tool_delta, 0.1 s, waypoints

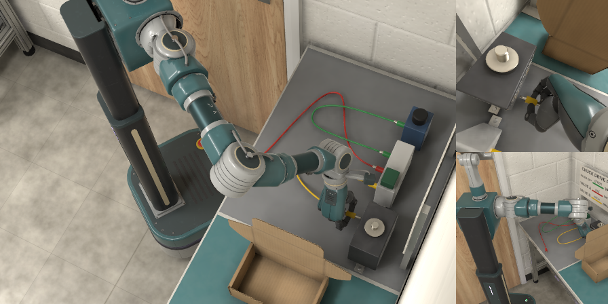R 144 1807 700, 41 91 8, -46 28 -84, 3, tips 18 34 106, 18 58 108, 7 46 62, -10 44 55, -22 42 51. Base. Camera 1845, -9 89 45, 99 10 0

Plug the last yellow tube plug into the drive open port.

R513500504500500500497t501511495i502489494m500500500r500499500l500500500 B500500500
